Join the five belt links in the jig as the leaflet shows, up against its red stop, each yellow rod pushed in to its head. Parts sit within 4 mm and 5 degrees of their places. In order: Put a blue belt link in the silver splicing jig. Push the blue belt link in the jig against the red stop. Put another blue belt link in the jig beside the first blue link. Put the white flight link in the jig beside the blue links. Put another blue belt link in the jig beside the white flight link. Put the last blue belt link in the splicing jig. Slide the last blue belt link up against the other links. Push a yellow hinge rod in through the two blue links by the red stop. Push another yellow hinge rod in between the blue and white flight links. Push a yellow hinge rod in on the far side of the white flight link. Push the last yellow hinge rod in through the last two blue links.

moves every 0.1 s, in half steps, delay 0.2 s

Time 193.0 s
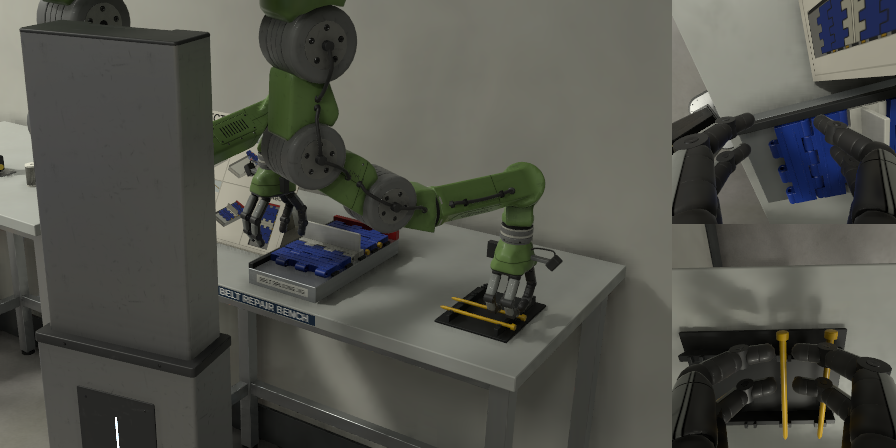C521 R583693645500600500444500417015t518485631i518515630m482515631r482485631e517623606 L468676704500600500577500564060t518538646i518462647m482456647r482560647e415616647

hold
hold
Rt500506500i500495500m500495500r500505500
hold
Ri500495500m500495500r500505500
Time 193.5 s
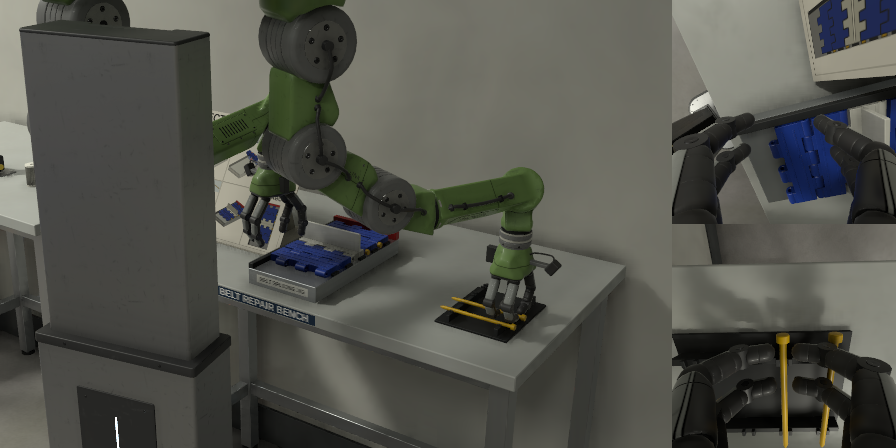C521 R583695645500600500444500417015t518485631i518515630m482515631r482485631e517623606 L468676704500600500577500564060t518538646i518462647m482456647r482560647e415616647

Rt500504500i500495500m500495500r500505500
Rt500503500i500495500m500495500r500505500
Rt500499500i500500499m500495500r500505500
Rt500501498i500497498m500497498r500503498
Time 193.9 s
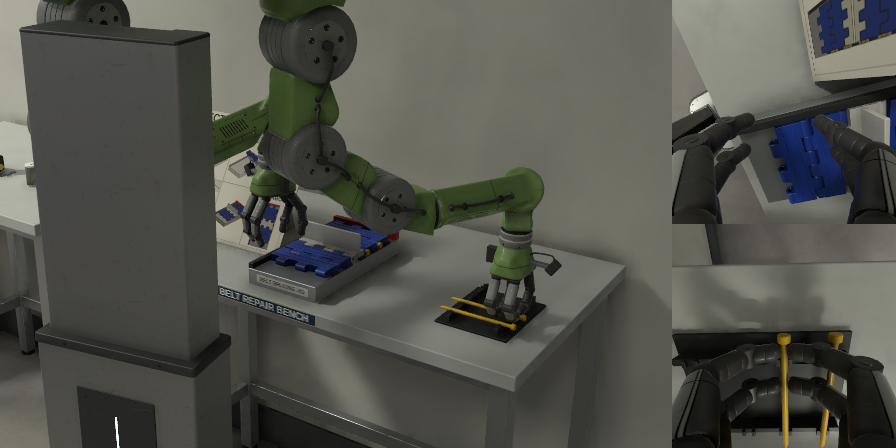C521 R583695645500600500444500417004t518491631i518510631m482510631r482490631e517623606 L468676704500600500577500564060t518538646i518462647m482456647r482560647e415616647

Rt500504496i500493495m500493495r500507495
Rt500506496i500490495m500490493r500510493
Rt500503498i500493497m500493496r500507496
Rt500504498i500493496
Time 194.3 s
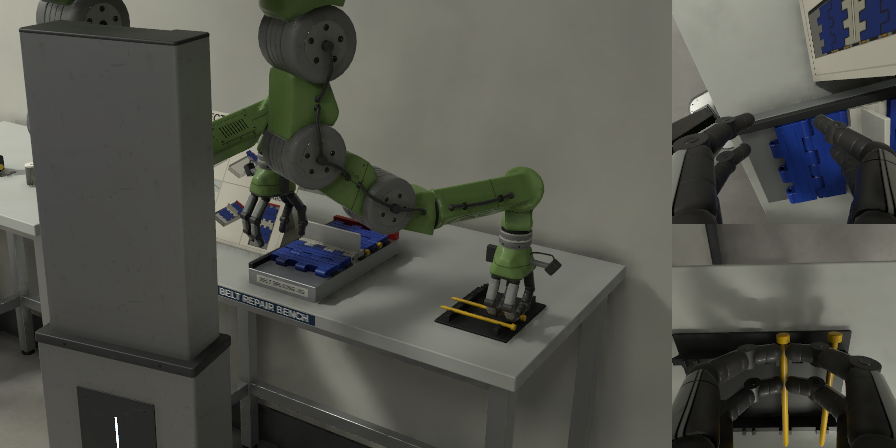C521 R583695645500600500444500417001t518491630i518509630m482508631r482492631e517623606 L468676704500600501577500564060t518538646i518462647m482456647r482560647e415616647

R498486500i500492495m500492495r500508495
R496462499t500505497i500491494m500491494r500509494
R486450507
R465458521
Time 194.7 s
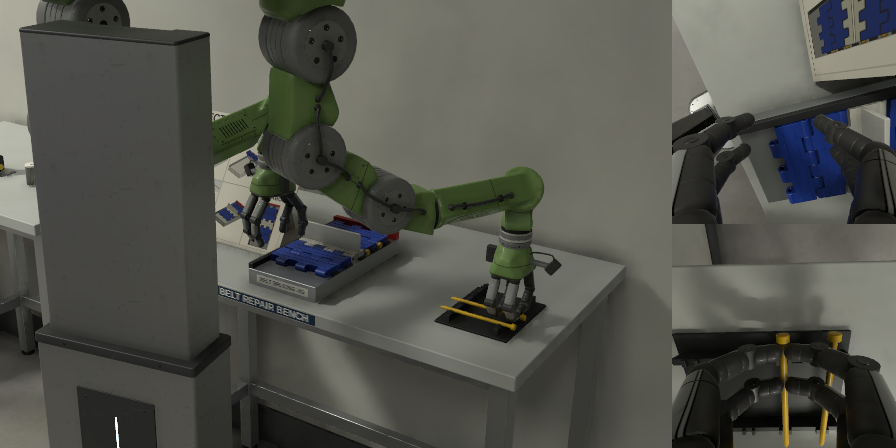C521 R583694645500600500444500417001t518491630i518508630m482508630r482492631e517623606 L468676704500600500577500564060t518538646i518462647m482456647r482560647e415616647

R441474537
R422490549
R412500557
R410502561
